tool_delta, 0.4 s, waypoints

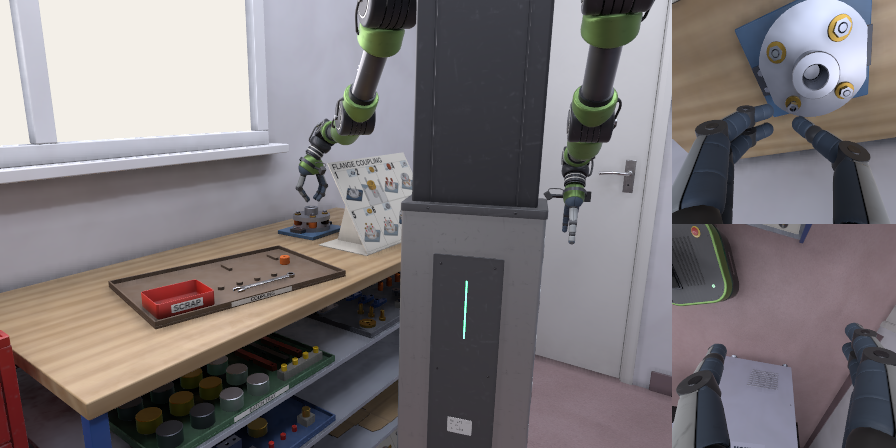R 715 392 1509, 0 100 0, 36 0 93, 126, tips 0 -75 146, 12 74 147, -12 74 147. L -89 320 1779, 0 99 13, -87 6 -49, 20, tips 0 18 144, 12 -20 146, -12 -19 146. Base. Camera 436, 0 23 97, 100 1 0

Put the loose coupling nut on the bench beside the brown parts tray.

R500500500500500500500 L496509501499498495502t500503501i500501502m500499502 B500500500
